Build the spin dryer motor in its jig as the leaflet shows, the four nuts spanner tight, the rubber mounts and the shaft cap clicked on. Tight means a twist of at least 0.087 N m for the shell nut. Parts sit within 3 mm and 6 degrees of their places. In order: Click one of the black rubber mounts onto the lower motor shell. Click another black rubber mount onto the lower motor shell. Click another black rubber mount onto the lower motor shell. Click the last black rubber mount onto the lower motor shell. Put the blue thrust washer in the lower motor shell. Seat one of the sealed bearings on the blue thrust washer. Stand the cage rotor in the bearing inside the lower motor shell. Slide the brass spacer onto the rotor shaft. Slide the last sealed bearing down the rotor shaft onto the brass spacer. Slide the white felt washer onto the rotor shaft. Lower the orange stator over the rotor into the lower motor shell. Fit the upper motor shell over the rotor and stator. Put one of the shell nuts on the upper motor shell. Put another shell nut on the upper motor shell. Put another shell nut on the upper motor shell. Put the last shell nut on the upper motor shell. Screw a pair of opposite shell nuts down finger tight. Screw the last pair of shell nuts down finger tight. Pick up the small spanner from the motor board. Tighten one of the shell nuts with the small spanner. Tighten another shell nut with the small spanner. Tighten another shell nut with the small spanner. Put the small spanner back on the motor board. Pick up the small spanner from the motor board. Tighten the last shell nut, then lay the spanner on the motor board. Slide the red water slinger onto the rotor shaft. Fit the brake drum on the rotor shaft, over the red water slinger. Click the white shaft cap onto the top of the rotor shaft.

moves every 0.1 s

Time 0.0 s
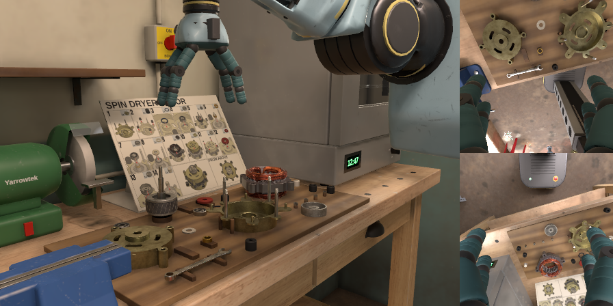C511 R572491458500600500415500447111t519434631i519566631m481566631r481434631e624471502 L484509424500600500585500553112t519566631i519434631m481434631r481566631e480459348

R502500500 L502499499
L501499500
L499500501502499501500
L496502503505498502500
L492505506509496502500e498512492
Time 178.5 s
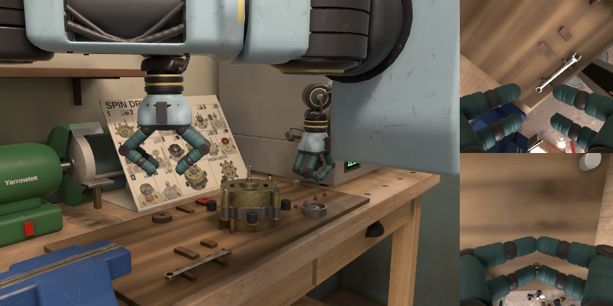C511 R547566506499600501572500569000t519494609i519507609m481508610r481492610e621489497 L470540410500600500600500504029t518523609i519477609m481477609r481523609e447486337

R454472457499512499500e457491514
R452473456499512500500e453491512
R452473455499512500500e450491510
R453475456500512500500e448489507
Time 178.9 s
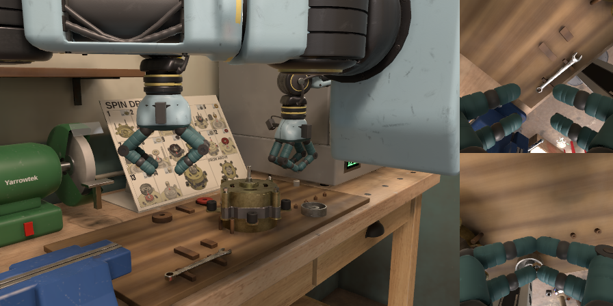C511 R531557491500600501581500558000t519494609i519507609m481508610r481492610e605485501 L470540410500600500600500504029t518523609i519477609m481477609r481523609e447486337

R458480459500511500500t500501499i500498498e449491503
R463487465500509501500e455494500
R473500474499507501500e465498498
R482509483499505501500i500499499e475504498
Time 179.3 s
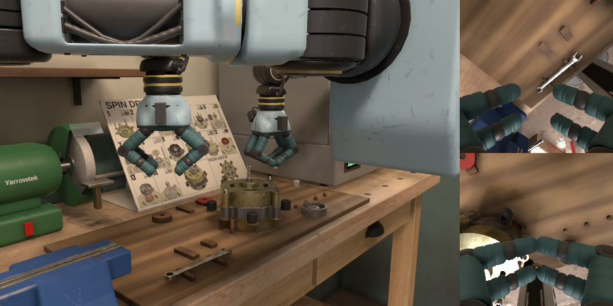C511 R517552478500600501588499548000t519494609i519507609m481508610r481492610e589483502 L470540410500600500600500504029t518523609i519477609m481477609r481523609e447486337

R492511491
R498507496
hold
hold
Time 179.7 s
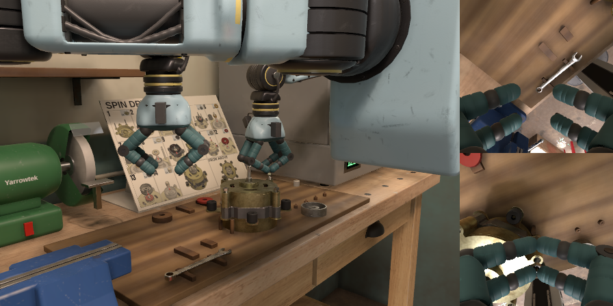C511 R515555476500600500589500546000t519494609i519507609m481508610r481492610e586484501 L470540410500600500600500504029t518523609i519477609m481477609r481523609e447486337

hold
hold
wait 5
R502500499501500500500
R502501499
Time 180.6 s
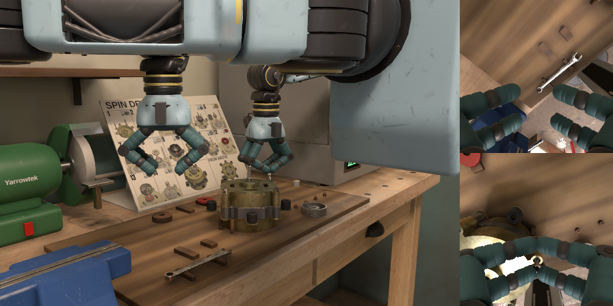C511 R515555476500600500589500546000t519494609i519507609m481508610r481492610e586484501 L470540410500600500600500504029t518523609i519477609m481477609r481523609e447486337

R502502499
R501504499
R501505499
R501505500
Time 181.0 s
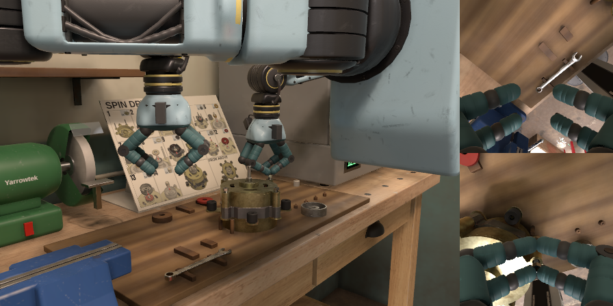C511 R516556476500600501589500546000t519494609i519507609m481508610r481492610e586485501 L470540410500600500600500504029t518523609i519477609m481477609r481523609e447486337

hold
R501499499
R501499500
hold
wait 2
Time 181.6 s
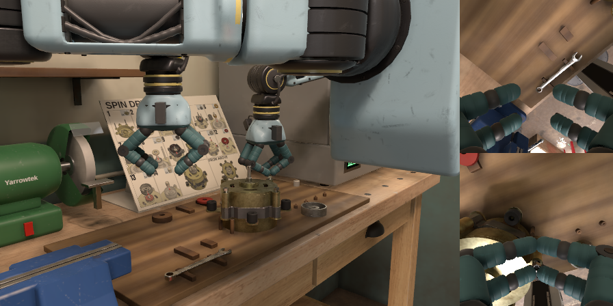C511 R515556476500600501589500546000t519494609i519507609m481508610r481492610e586485501 L470540410500600500600500504029t518523609i519477609m481477609r481523609e447486337

hold
R501499500 L502500501500496500500t500496500i500504500m500505500r500495500
R501498500499500500500t500499500i500500499m500498498r500502498 L504501503500491501500i500505500
R501495500499498500500t500495500i500504500m500502499r500498499 L506502506500483501500t500495500m500505500r500495500
R501492499499496500500t500492500i500507500m500505499r500495499 L508504509500476501500t500495500i500505500m500505500r500495500
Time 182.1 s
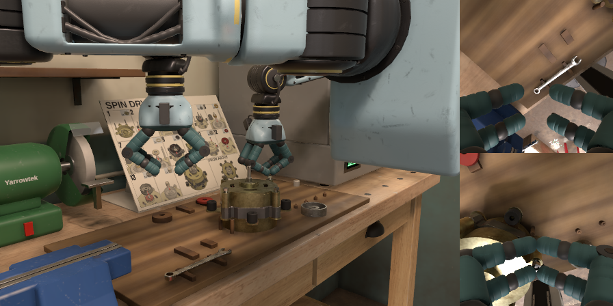C511 R515556476500600500588500547000t519492609i519508609m481508609r481492610e586485501 L471541411500600500599500513021t518519609i519481609m481481609r481519609e447486339

R500492499500493500500m500506499r500494499 L509505511500469500500t500496500i500505500m500505500r500495500
R499495499500489500500m500505500 L510506513500465500500t500499500i500502499m500502499r500498499
R499497499500488500500 L511506513501462500500t500497498i500506497m500506497r500494497
R499499499500489500500r500499500 L511506514501462500500t500499500i500502499m500502499r500498499
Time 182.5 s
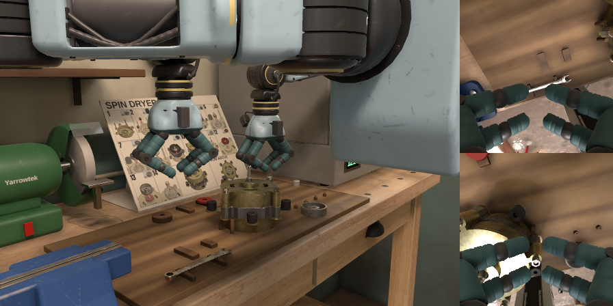C511 R515554476500600500583500556012t519486609i519514609m481514609r481486609e586484501 L474543416500600500586500551014t518515608i519485608m481486608r481514608e446487344

L512505514501461500500t500496498i500505497m500506497r500495497
L511505514500461500500t500501502i500498502m500499502r500501502e501500521
R501500499500499500500 L511506514500461500500t500500501i500498502m500498502r500502502
L511506514500461500500
